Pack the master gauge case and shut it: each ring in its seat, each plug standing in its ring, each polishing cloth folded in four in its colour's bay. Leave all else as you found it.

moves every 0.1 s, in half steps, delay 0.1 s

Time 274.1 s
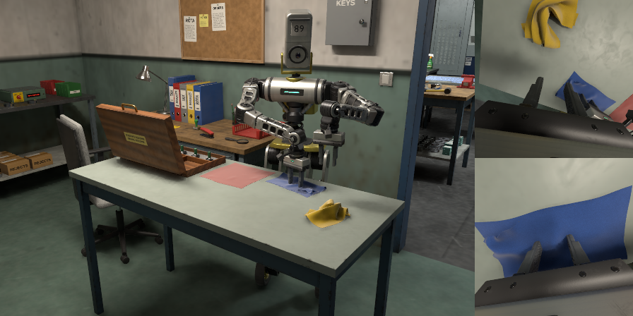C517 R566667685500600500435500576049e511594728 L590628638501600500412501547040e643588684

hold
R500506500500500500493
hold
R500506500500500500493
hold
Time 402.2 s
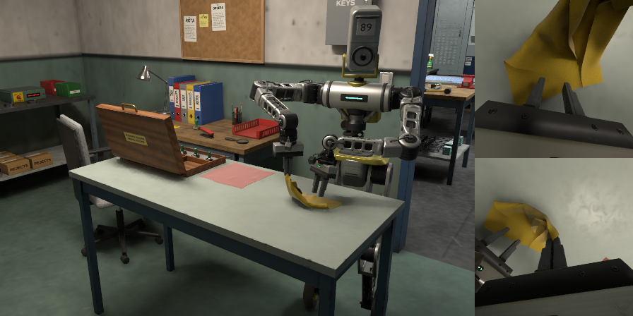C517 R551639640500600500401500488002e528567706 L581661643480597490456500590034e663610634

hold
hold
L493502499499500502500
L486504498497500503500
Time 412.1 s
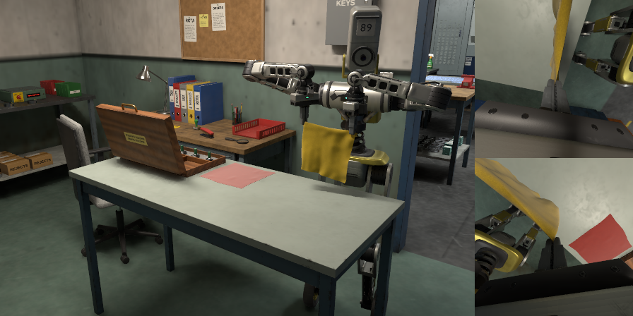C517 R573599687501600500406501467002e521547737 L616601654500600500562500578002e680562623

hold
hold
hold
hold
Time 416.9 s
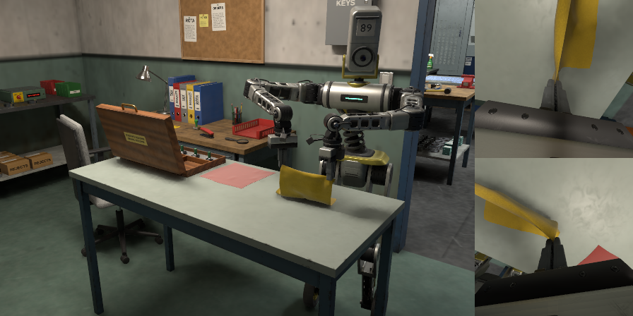C517 R547634653500600500401500487002e521566719 L589636621500600500562500578002e661580626

R514472517500532500500 L519466527
R517470517500532500500 L520466525
R518470518500530500500e501478511 L522464527
R520470520500530500500 L522466530
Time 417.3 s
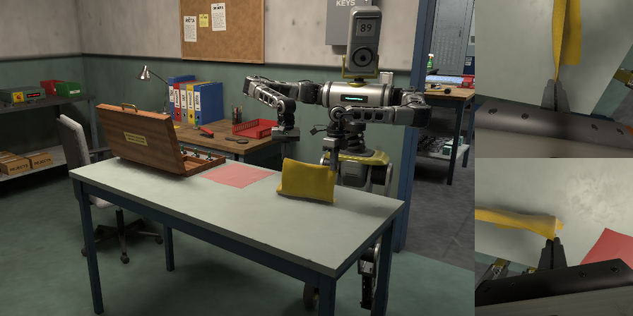C517 R551627658499600500401499513002e521561722 L594627627500600500562500579002e666576624

R522472524501530498500 L522468530
R523472525503530500500 L519470530
R525472529502530501500 L522474530
R525472532500530500500 L525474529
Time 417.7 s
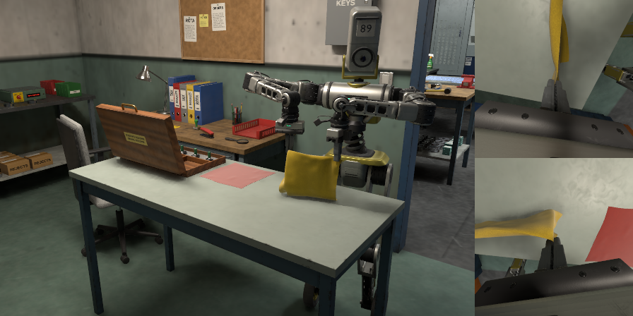C517 R556621663499600500407499536002e521558725 L599621634500600500562500579002e670574623

R528472535500528500500 L526472531
R528472538500526500500 L525472532
R528472538500526500500 L526474531
R530472536501526498500e503478515 L528474529
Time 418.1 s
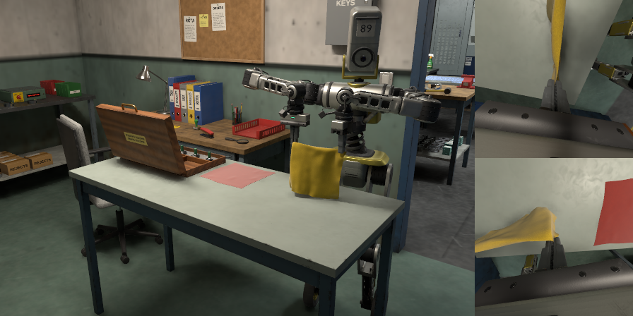C517 R563614671499600500416500554002e520555729 L604615641500600500562500579002e673571622

R528472535501524498500e505476515 L528474532
R527474536502524501500 L528476532
R523474538502526501500 L526478531
R522474535500524500500 L525478529e510480501
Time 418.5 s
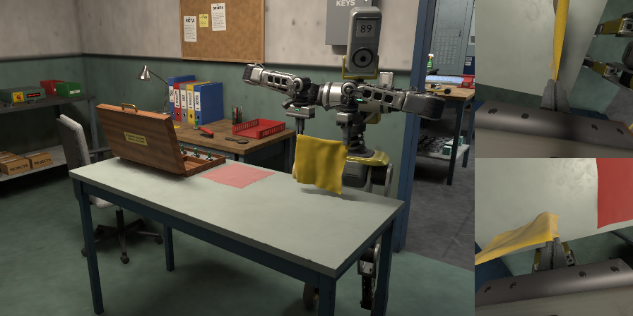C517 R569608679499600500428500569002e521550733 L610609648499600500562500579002e676569622

R522476532500522500500 L523480525e510478501
R521478528502520501500 L521482521e511474502
R517484523503516500500 L517486517e510472504
R511488518503510500500 L512490513e507478504
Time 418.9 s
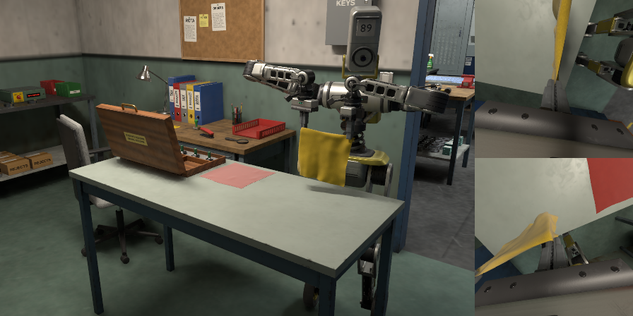C517 R573604685500600500438500578002e521547735 L614606653499600500562500579002e678565622

R502492510502506501500 L506496508e503488503
hold
hold
hold
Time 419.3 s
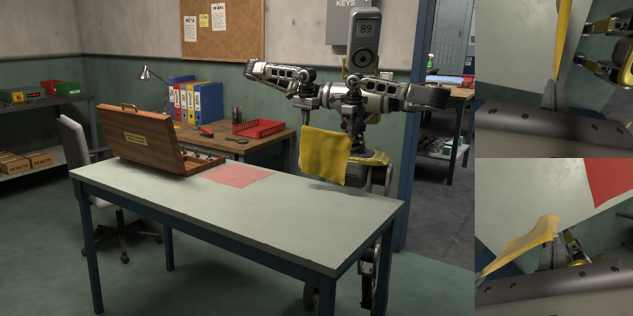C517 R574602686500600500441500581002e522546736 L615605655500600500562500579002e679562623

hold
hold
hold
hold
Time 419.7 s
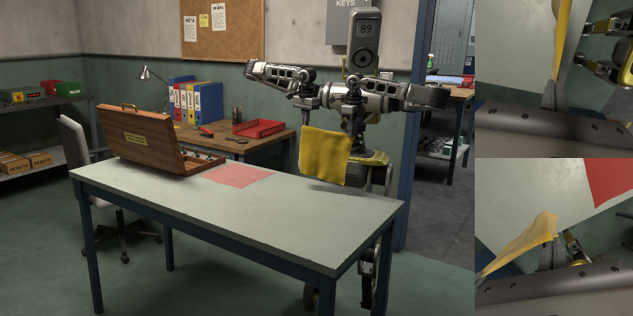C517 R574602686500600500441500581002e522546736 L615605655500600500562500579002e679562623

hold
hold
hold
hold
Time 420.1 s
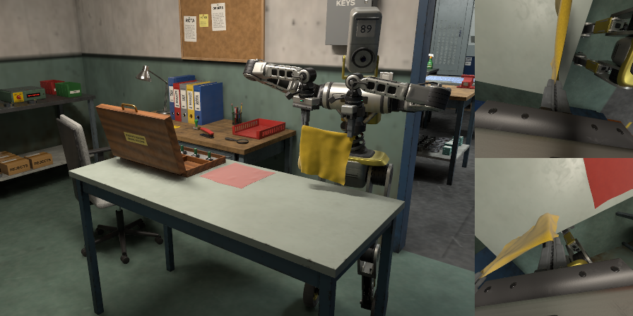C517 R574602686500600500441500581002e522546736 L615605655500600500562500579002e679562623

hold
hold
hold
hold
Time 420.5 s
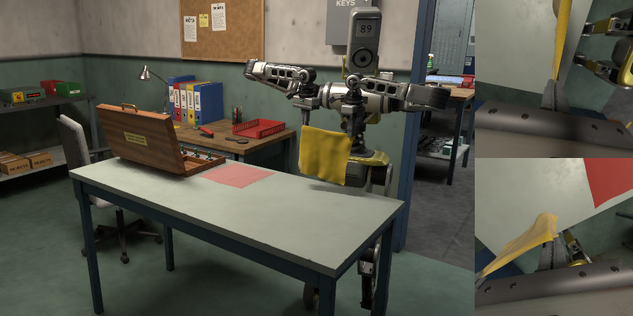C517 R574602686500600500441500581002e522546736 L615605655500600500562500579002e679562623

hold
R506500508503500497500 L508500507
R514500517505498494500 L513500516
R522500524508498491500 L519502524
R526502528509498489500 L522502527
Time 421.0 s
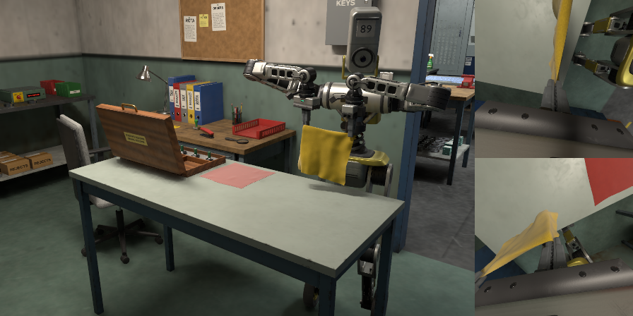C517 R577602689503600502440500580002e522547736 L617605657500600500562500579002e679562623

R529504533510496488500 L525502529
R531504535510496488500 L526502531
R530504536510496488500 L528502532
R530506536510498488500 L530502536
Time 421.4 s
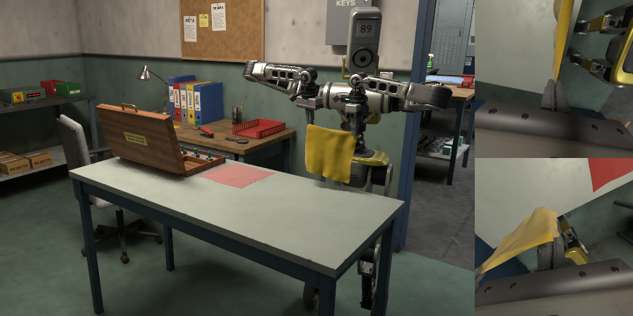C517 R583603696511599510439499579002e521548737 L622605664500600500562500579002e681561623

R530508536509498487500 L530506536500502497500
R528510532509498487500e496504505 L530510536
R525518527510498488500 L525516532
R521528521508498491500 L520522525
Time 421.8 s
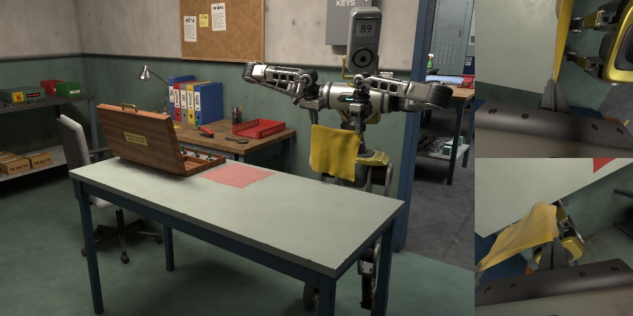C517 R589605704521596517437500578002e520550737 L629607672501600499562500578002e680560623

R515536513505498494500 L514532517
R508538507504498495500 L508538509
R503540503 L505542504
R500542497 L502542501
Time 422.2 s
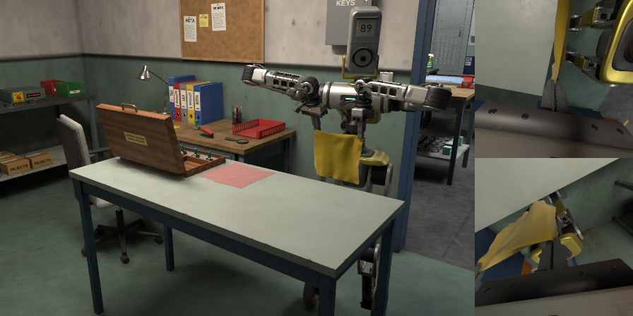C517 R592613706525594522436499577002e519554734 L631614675501600500562500578002e680564622

R497542495 L500542497
R494542492 L495540493
R488538487497500500500 L488538487
R483534480496502502500 L482534482
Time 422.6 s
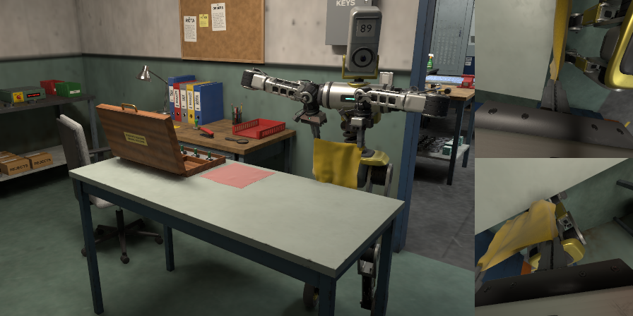C517 R591622705525594522436499577002e518558732 L631623674501600500563499578002e680570622

R478528473496502505500 L478530476
R475524471496500507500e502500491 L478526473e504510498
R475522471493500508500 L479522472
R477520472493500508500 L478522470
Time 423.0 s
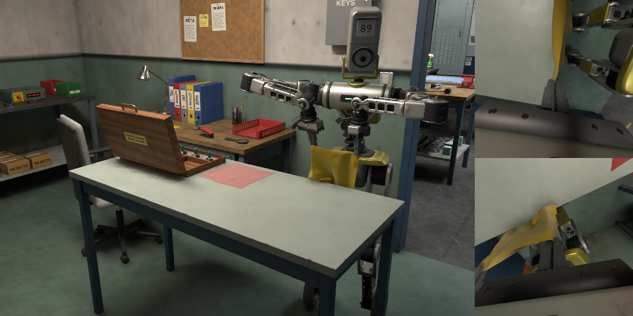C517 R587628700522596519436499577002e518560731 L627629669501600500562499578002e680573621

R477520472495500506500 L476522469
R478522470495500506500 L473522467
R476522469495500506500 L473522467
R475520471495500506500 L474520469
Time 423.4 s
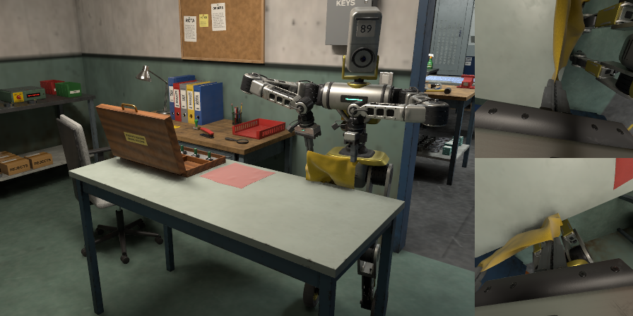C517 R581633693517597514436500577002e519562729 L621635662501600500562499578002e680576621

R475518468495500506500 L475520471
R475518468495500506500 L476520469
R475518468495500506500 L476518466
R476518469495500506500 L476518469
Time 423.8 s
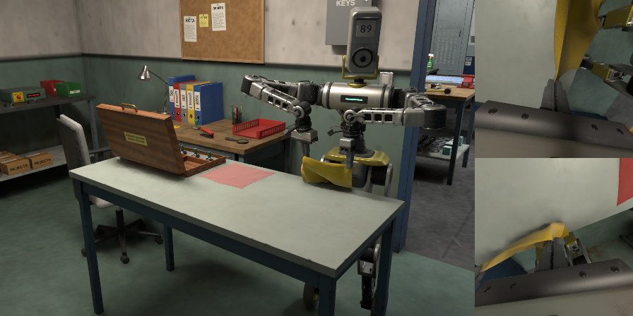C517 R576637686513599511436500577002e519563727 L615639655501600500562499578002e678579622

R476516469493500508500e503498487 L475518471
R475516468493500508500e503496487 L475516471
R473516467495500506500 L474516469
R473514467496500505500 L472516468
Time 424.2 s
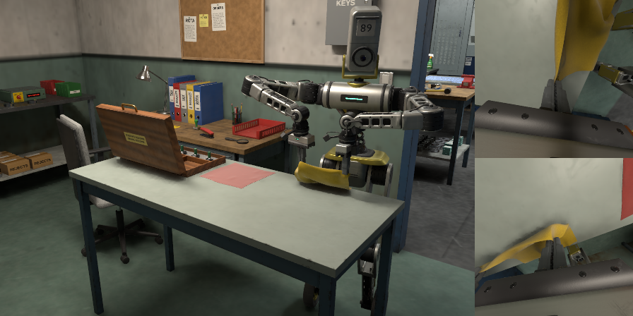C517 R570641679508599507436500577002e520563724 L610643648501600500562499578002e676580622

R473512467496500505500 L471510467
R475510468495500506500 L471508467
R475510468 L471508467
R473510467496500505500 L472508468
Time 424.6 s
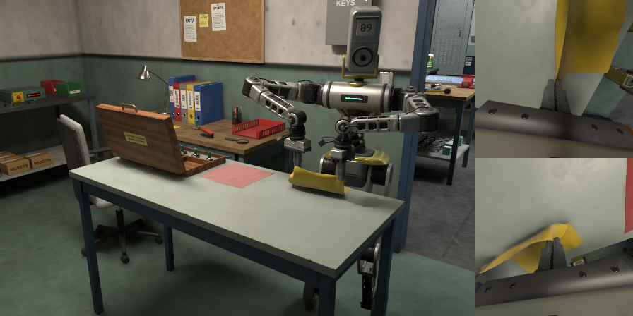C517 R565644671504600504436499577002e520565722 L603646641501600500563499578002e672582623

R472508465496500505500 L475506468
R472506468 L476506469
R474506472497500503500 L478508470
R477504475e505496491 L480508475
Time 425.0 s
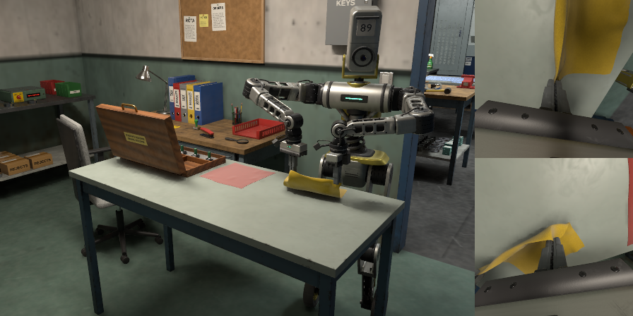C517 R559646664502600502436499577002e521566720 L598647633501600500562499578002e668583624

R483504480497500503500 L484504478e487496502
R489502485 L489502485
R495502493 L494500492
hold
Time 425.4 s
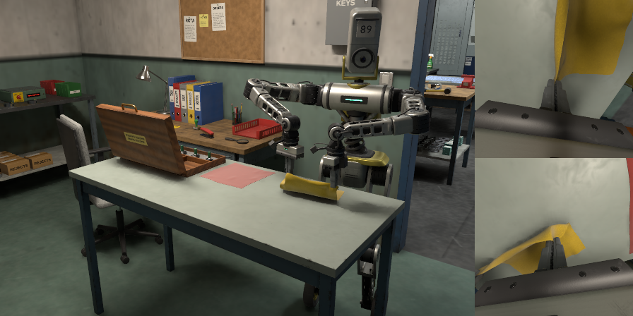C517 R555646660500600500436500577002e522566718 L595648629501600500563499578002e665583625

hold
hold
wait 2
R499500507500496500500 L502500507500498500500
R498502514500492500500 L505500515500496500500
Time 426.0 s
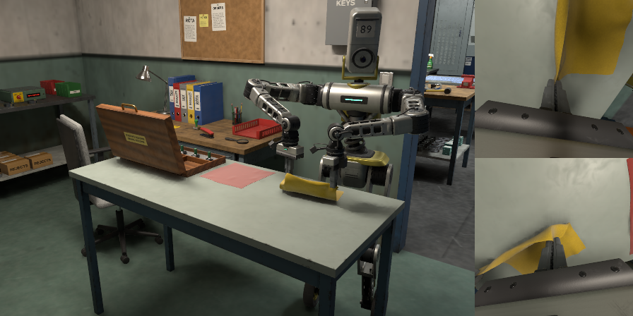C517 R556647660500600501436499577002e522566719 L595648629501600500562500578002e665583624

R500500521500490500500 L509500521502494501500
R503500524500486500500 L509500523502492501500
R503502527500484500500 L510502525500492500500
R503504527500484500500 L512504526500492500500
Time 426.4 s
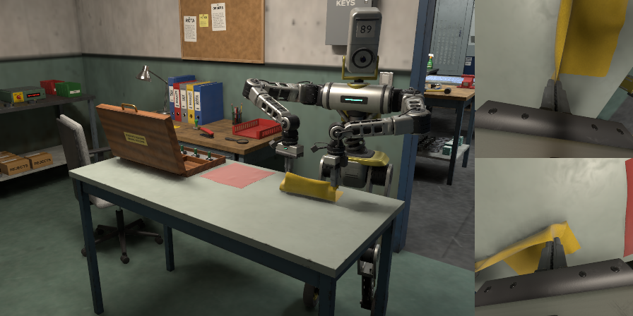C517 R556647665500600500429500570002e520566723 L596648634500600500558500581002e667583624

R505506525500484500500 L512506526500492500500
R508508525500484500500 L513506525500494500500
R508510525500484500500e495498512 L515508526500494500500
R508512525500484500500 L513510527500494500500
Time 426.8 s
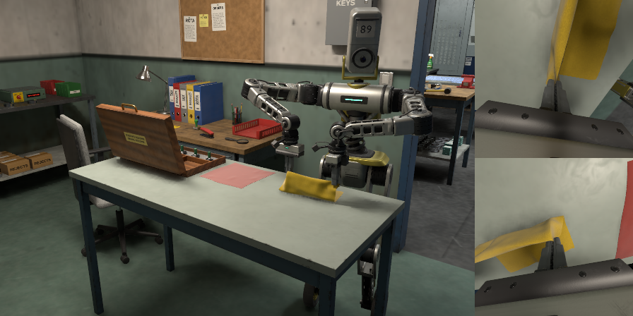C517 R557648670500600500421500561002e519567726 L599649640500600500554500584002e669584624

R508514525500486500500 L512510526500494500500
R510514525500486500500 L512512523500494500500
R509512523500486500500 L513512522500494500500
R507514522502484501500 L513512525501494498500
